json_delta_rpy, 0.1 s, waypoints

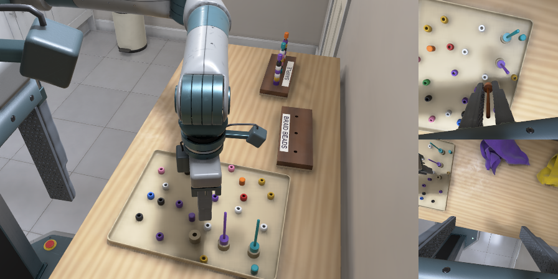R 479 -313 369, 0 0 -100, 0 -100 0, 128. L 582 -31 82, 0 0 -100, 26 -97 0, 16. Base. Camera 669 -450 655, -13 72 -68, 98 18 0

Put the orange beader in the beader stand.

{"right": {"position": {"x": 0.1, "y": 1.0, "z": 0.1}, "rotation": {"roll": -0.1, "pitch": 0.0, "yaw": 0.0}}, "left": {"position": {"x": 59.4, "y": 83.7, "z": 1.1}, "rotation": {"roll": -0.2, "pitch": 0.4, "yaw": -0.1}, "grip": 0.00}, "base": {"forward": 0.3, "left": -0.2, "turn_left": 0.0}}
